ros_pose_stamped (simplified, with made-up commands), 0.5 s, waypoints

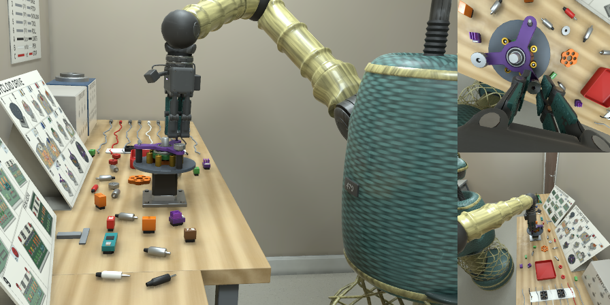R 555 -219 162, 1 0 -100, 14 -99 1, 22. Camera 668 894 375, -21 -95 -23, -98 20 5
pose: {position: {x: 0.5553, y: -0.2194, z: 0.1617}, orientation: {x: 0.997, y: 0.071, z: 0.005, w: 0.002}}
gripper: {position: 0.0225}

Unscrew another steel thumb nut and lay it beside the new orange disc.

pose: {position: {x: 0.5579, y: -0.2289, z: 0.1880}, orientation: {x: 1.000, y: 0.018, z: 0.006, w: 0.001}}
gripper: {position: 0.0199}
